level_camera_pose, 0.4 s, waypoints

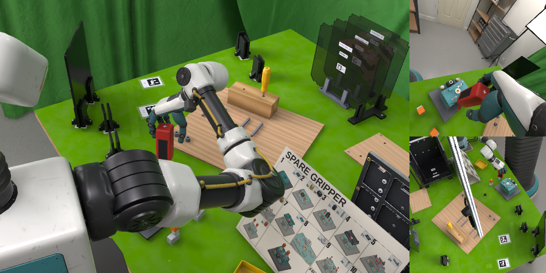R -77 798 918, -2 100 -7, -96 0 28, 60, tips 16 9 125, 21 83 126, 4 85 126, -12 61 122, -27 61 109. Base. Camera 1088, 2 66 75, 100 -3 0
R481700480498600493404500528060t500500500i500500500m500500500r500500500l500500500 B500500500

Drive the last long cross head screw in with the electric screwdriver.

R481700479498600494404500529060r500501500l500499500
